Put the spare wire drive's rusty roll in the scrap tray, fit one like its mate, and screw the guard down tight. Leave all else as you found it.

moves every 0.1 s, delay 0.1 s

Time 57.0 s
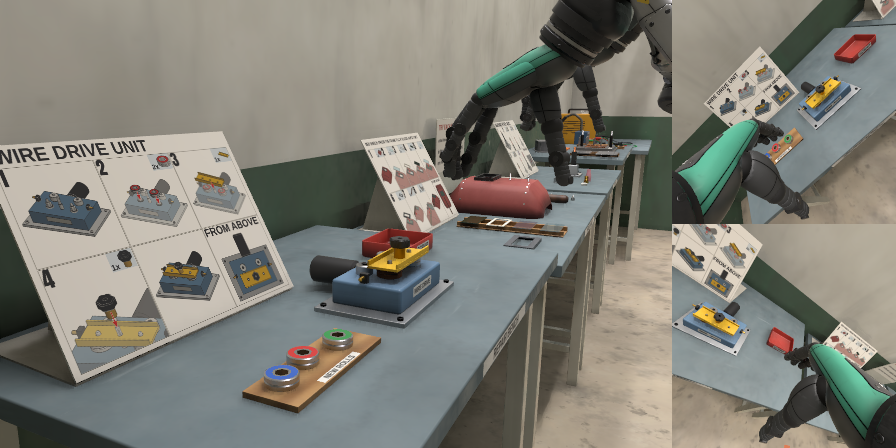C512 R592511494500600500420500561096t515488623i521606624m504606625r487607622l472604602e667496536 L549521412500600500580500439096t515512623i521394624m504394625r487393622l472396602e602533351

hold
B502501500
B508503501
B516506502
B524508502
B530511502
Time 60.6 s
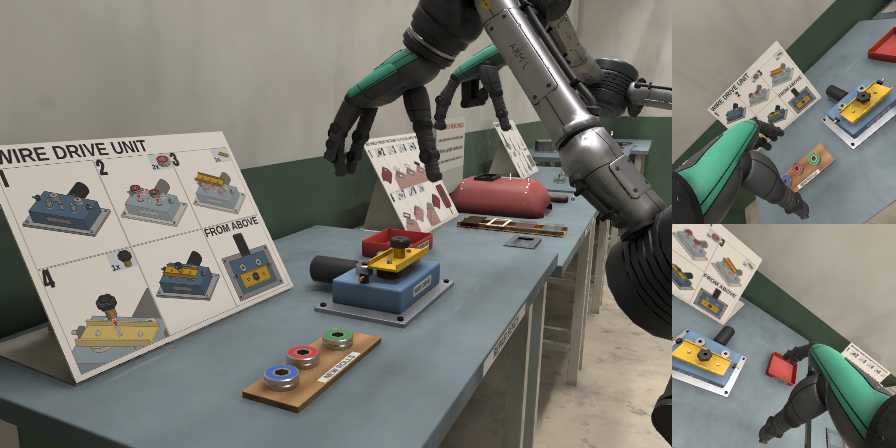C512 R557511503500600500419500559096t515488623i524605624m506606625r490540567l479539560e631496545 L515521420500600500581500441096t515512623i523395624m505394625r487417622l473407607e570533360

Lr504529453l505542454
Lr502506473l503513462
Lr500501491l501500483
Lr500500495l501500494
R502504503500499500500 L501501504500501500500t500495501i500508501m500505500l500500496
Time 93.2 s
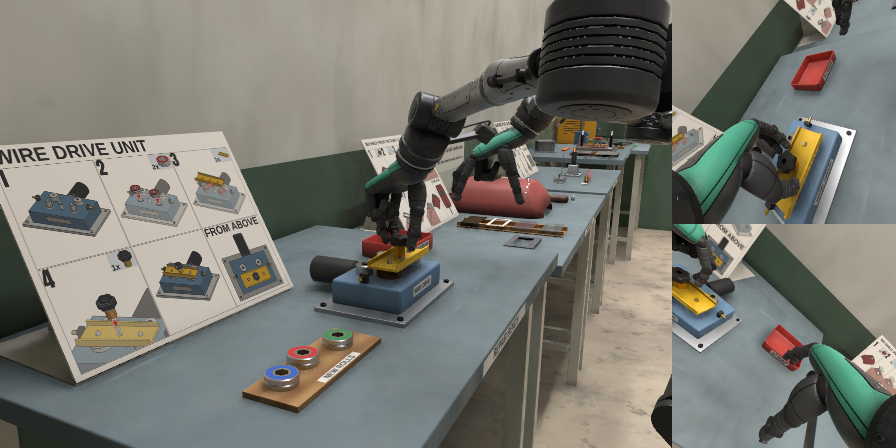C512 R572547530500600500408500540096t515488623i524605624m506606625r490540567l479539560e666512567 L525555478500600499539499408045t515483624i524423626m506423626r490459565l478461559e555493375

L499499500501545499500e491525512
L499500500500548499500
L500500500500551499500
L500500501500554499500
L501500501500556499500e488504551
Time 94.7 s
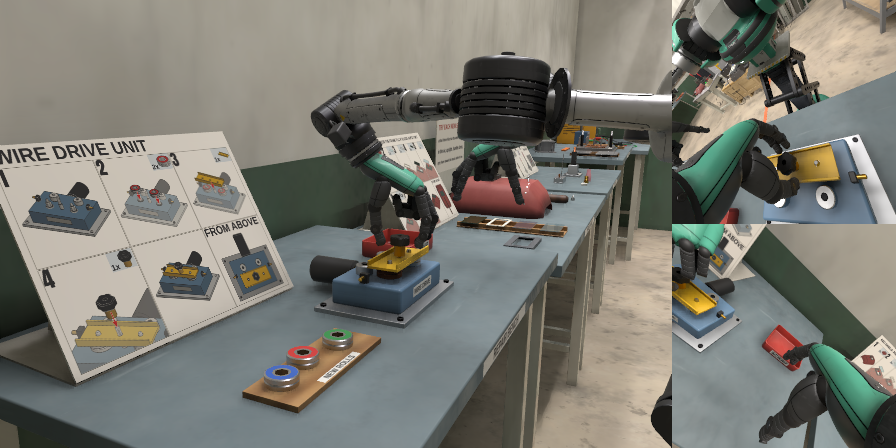C512 R572547530500600500408500540096t515488623i524605624m506606625r490540567l479539560e666512567 L525555478500600500401500514045t515483624i524423626m506423626r490459566l479461559e547502418

L500499500500497500500t500491500i500511500m500509500
L500500500500493500500t500488500i500512500m500512500
L500500500500489500500t501488498i499507498m500506498r500500499l500500499
L500499500500479500500t503472490i498513495m500512494r500500497l500500498
L500499500500468500500t506458479i497521491m499519490l500500497
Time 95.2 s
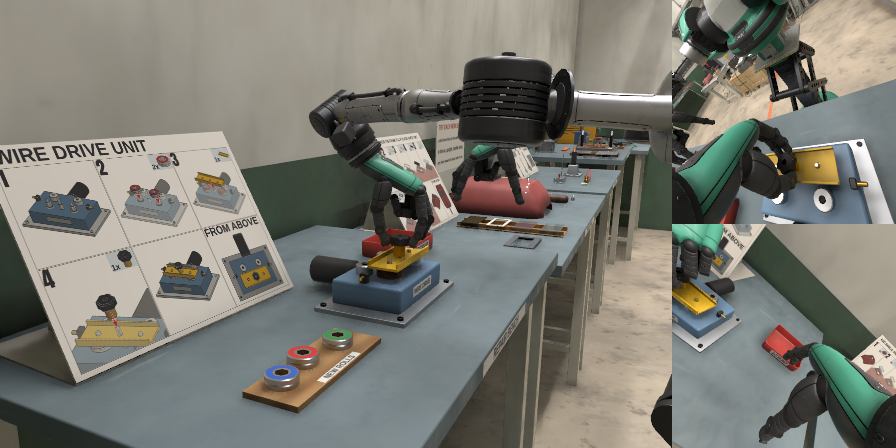C512 R572547530500600500408500540096t515488623i524605624m506606625r490540567l479539560e666512567 L525555478500600500400500501027t514474624i524433625m506432625r490459565l479461559e547502416

L500499500500457500500t506460481r500500497e500498458
L500498500501449500500t504469487i498517495m499516494r500500497l501499497e503495449
L501498500501444501500t504468487i498518494e507495443
L501499501501443500500t504466485i497519493m500517493r500500497l500499498e510496445
L500499501501444500500t504465484i497520493l500500498e513496451
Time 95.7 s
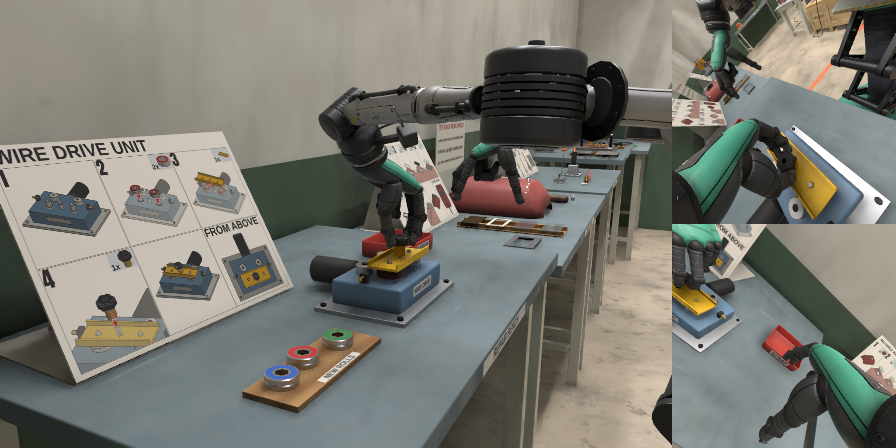C512 R572547529500600500408500540096t515488623i524605624m506606625r490540567l479539560e666512567 L525555478499600499434499425024t515472624i525433625m505433624r490459561l479460555e548501394

L500498501501446500500t504467486i497518494m500516494r500499497l500500498e514494460
L500498501501450500500t504468486i497517494m500515494l500499498
L500498501501453500500t504470488i496516495m501513495r500499498
L499499501500455500500t504472489i497515495l500499499
L499499501500456500500m500512495r499499499l500499499
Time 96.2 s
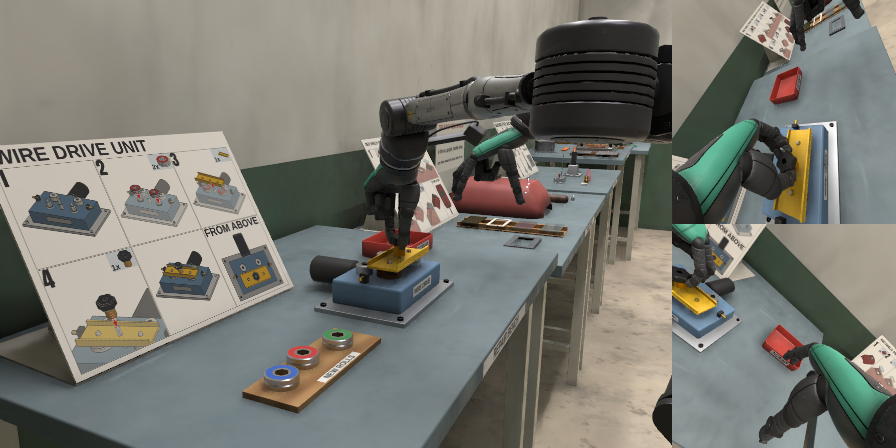C512 R573547530500600500408500540096t515488623i524605624m506606625r490540567l479539560e666512567 L525555478500600500519500402024t514472624i524434625m506433625r490458557l479459552e554498375

L500499501500456500500t503473489i497514495
L500499501500452500500t503473490i497513496r500499499
L499499501499447500500
L499499500499444501500
L498499500499443501500
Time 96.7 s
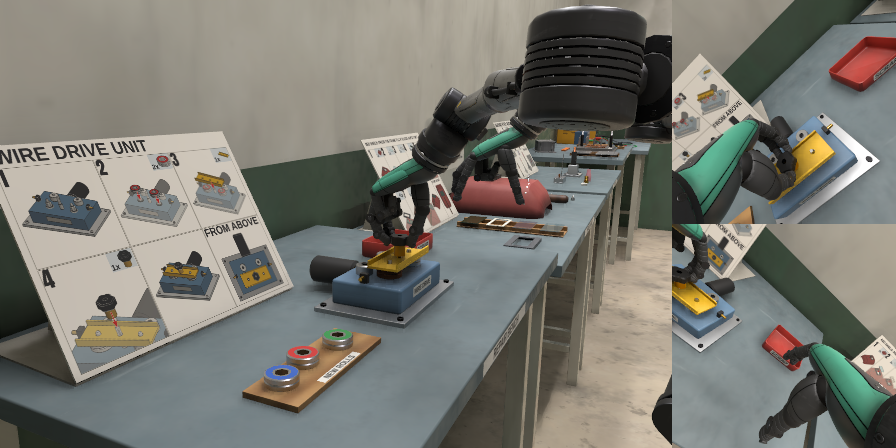C512 R572547530500600500408500540096t515488623i524605624m506606625r490540567l479539560e666512567 L525555478501600500587499451024t514472624i524434625m505433624r490457556l478458551e553496379

L498499500499442500500e488488553
L498499500499442500500e493485557
L499498500498451500500e497489549
L499498499498463500500t506472490i497513496m501511496
L499498499498478500500
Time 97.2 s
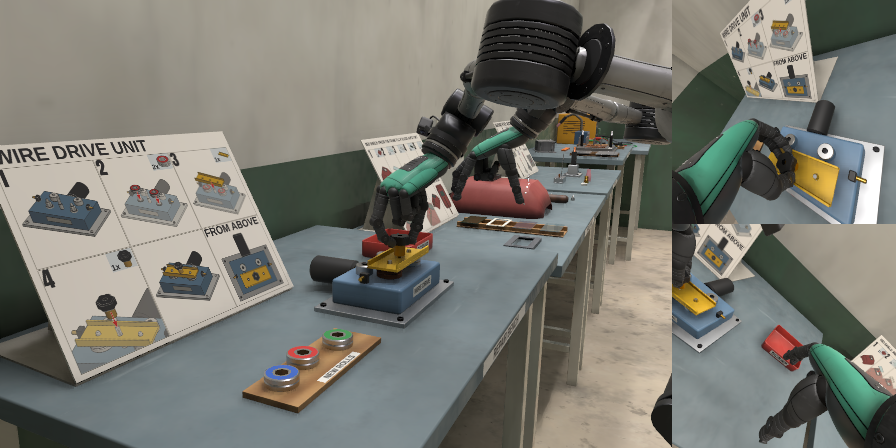C512 R572547530500600500408500540096t515488623i524605624m506606625r490540567l479539560e666512567 L525555478500600501591500541024t513472624i524435625m505433624r490457556l478458551e548490403

L500498499499490500500
hold
Lt506473490m500511496
Lt505476491i498512496m500510496
L499499499t502489497i499505498m500504498
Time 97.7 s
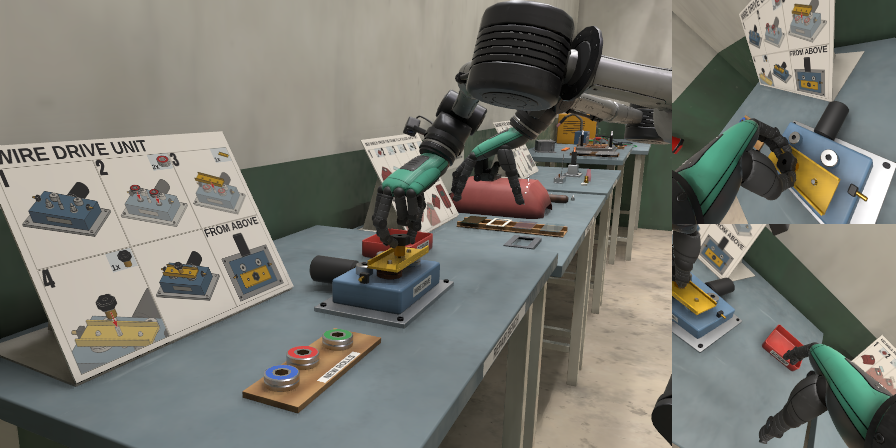C512 R572547530500600500408500540096t515488623i524605624m506606625r490540567l479539560e666512567 L525555478499600501585500553024t514473624i524434625m506433624r490457556l478458551e548491408

L499499499499501499500t499500500i500499500m500499500
L499499499499506499500t500501500
L500499499499514500500t500501500i500498500m500498500
L500499499499529500500t500501500i500498500m500498500
L500500499500546499500t500502499i500496500m500496500e503501458
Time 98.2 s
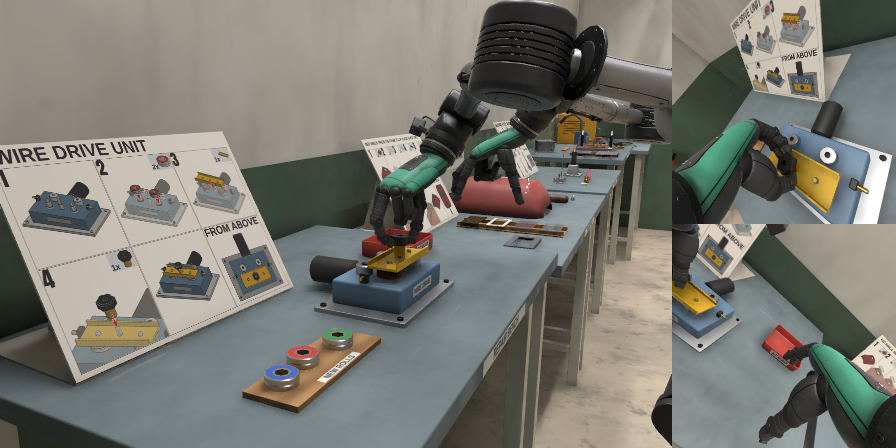C512 R572547530500600500408500540096t515488623i524605624m506606625r490540567l479539560e666512567 L525555478500600500589500545029t514476624i524433625m506432625r490457556l478458551e548491405

L500500499500557499500t500509500i500491501m500491501r500500503l501502502e507504447
L501500498500560500500t501509500i500493501m500493501r500501504l500501503e510510445
L501500499500558500500t501505500m501496500r500502507l500502506e511513451
L500500499500555500500t501500500i500499500l500501504e511513461
L500500500501552500500r500499503e510511472
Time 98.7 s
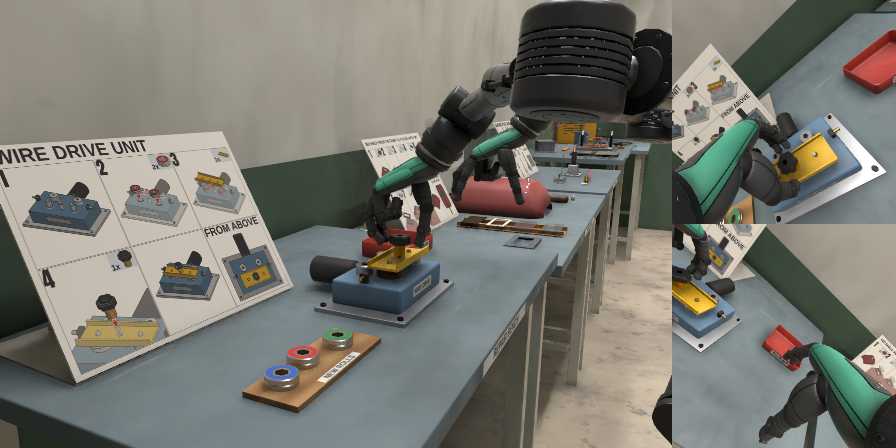C512 R572547529500600500408500540096t515488623i524605624m506606625r490540567l479539560e666512567 L525555478500600499584499445046t515485624i524424626m506423625r490459562l478460556e552494382

L500500499501547500500r500500502l500500502e506508482
L499499499501544500500r500500502
L499500499501544499500l500500502
L499499500501544499500r500501501
L500500501500545499500e491517517
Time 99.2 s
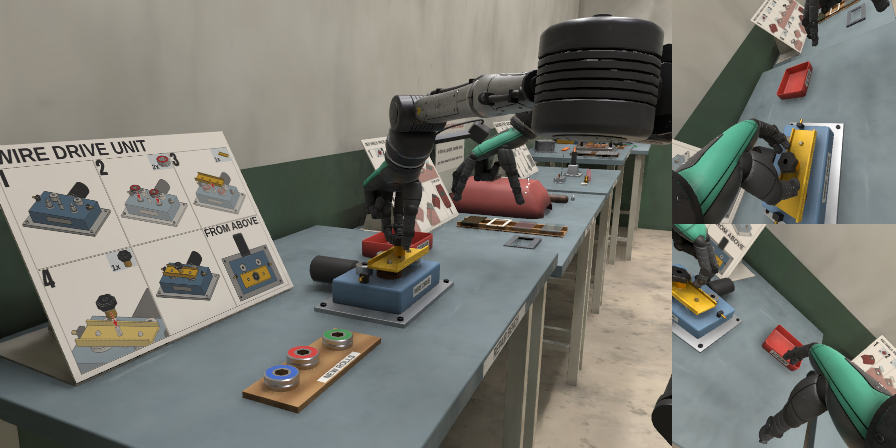C512 R572547530500600500408500540096t515488623i524605624m506606625r490540567l479539560e666512567 L525554478499600500515500401045t515483624i524424626m507423625r490459565l478460559e554498374

L500501501500550499500
L500501500500556499500
L500500500500560499500
L501500501500559499500
L501500501500548499500e493500549
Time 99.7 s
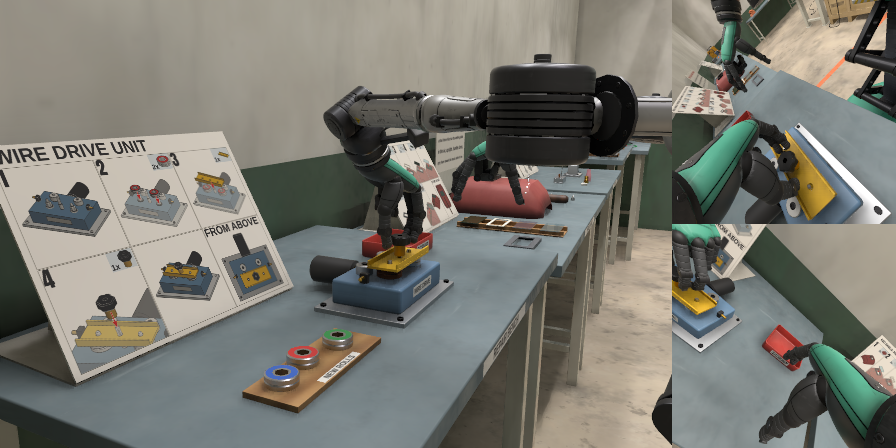C512 R572547530500600500408500540096t515488623i524605624m506606625r490540567l479539560e666512567 L525555478499600500427500431045t515483624i524424626m507423625r490460566l478460559e548505390

L501499500499534499500e497497536
L501498500499519500500
hold
hold
L500499499
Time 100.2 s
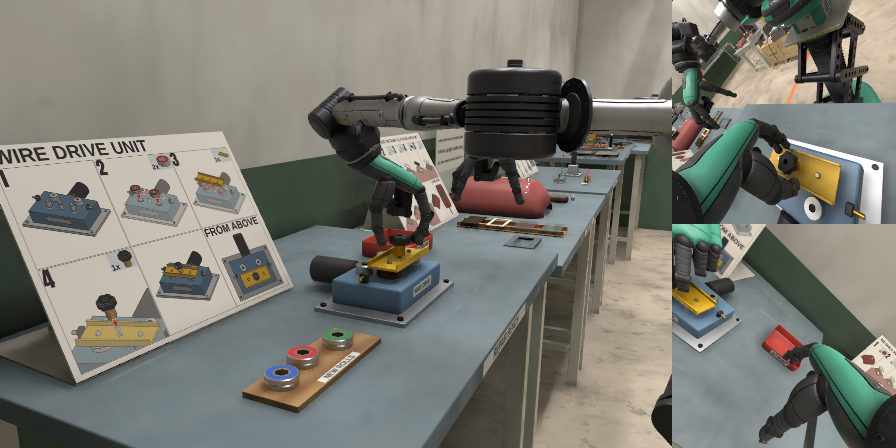C512 R572547530500600500408500540096t515488623i524605624m506606625r490540567l479539560e666512567 L525555478500600500405500468045t515483624i524424626m507423625r490460566l478460559e546505406

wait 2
L500500500500499500500t500495500i500506499m500504500
L500500500500497500500t500490500i500512499m500510500
L500500499500493500500t500489500i500511500m500511500
L500499499500489500500t500491500i500504500m500504500
L500499499500479500500t500502500i499500500
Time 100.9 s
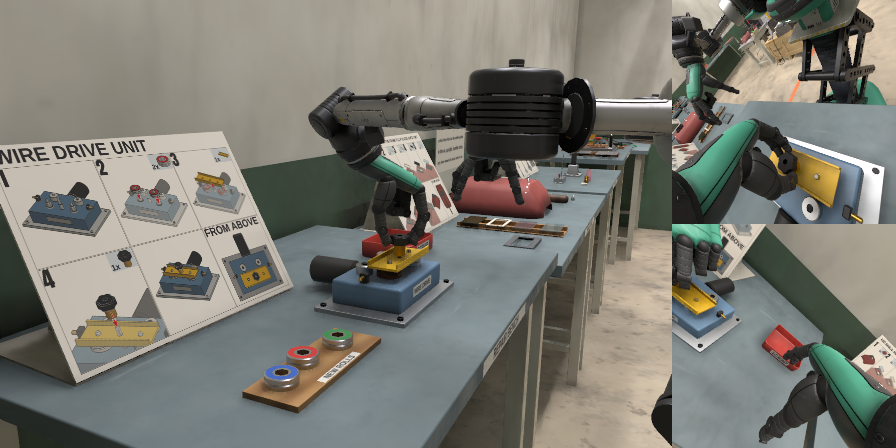C512 R572547530500600500408500540096t515488623i524605624m506606625r490540567l479539560e666512567 L525555478500600500408500461028t515475624i524433626m507432625r490460566l478460559e546505404

L500500500500468500500t502484495i498509497m499508497r500500499l501500499
L500500500500456500500t505466487i497518494m499518493r500500497l501500498e507496456
L500499499500447500500t506455477i497525490m499523489l501500497e511493451
L500499499501445500500t506457478m499521490r500500497e514494453
L500499500501447501500t506456477i496526490m498522489r500500497l500500498
